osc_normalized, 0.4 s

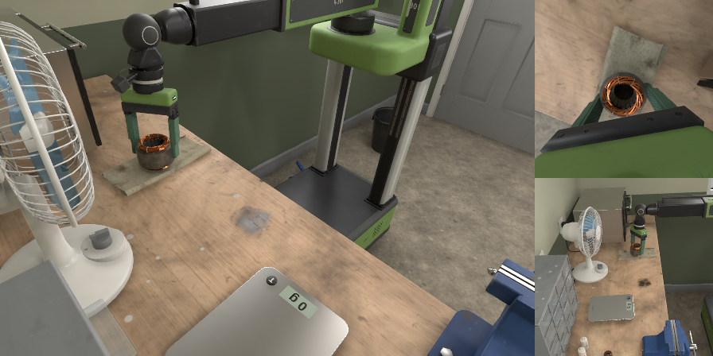R 832 31 38, 11 9 -99, 60 -80 -1, 84. Camera 1135 706 498, -56 -56 -61, -72 69 3

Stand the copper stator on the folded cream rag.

[0.000, 0.001, -0.027, -0.005, -0.004, 0.000, -1.00]
